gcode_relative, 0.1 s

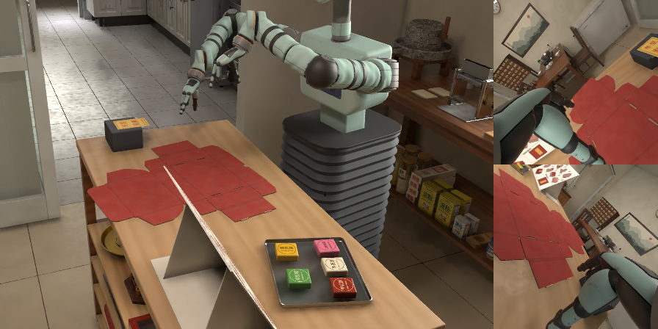R 464 -310 105, 17 9 -98, 85 49 19, 61, tips 13 -11 103, 13 89 104, 5 37 63. L 498 -15 306, 0 0 -100, -100 0 0, 60, tips 13 11 103, 13 -88 104, 5 -36 63. Base. Camera 1390 1385 877, -51 -73 -46, -83 56 5

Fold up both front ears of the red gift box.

T1 G91 G1 X2.0 Y28.8 Z0.5 A0.4 B-0.2 C5.9 S60.5
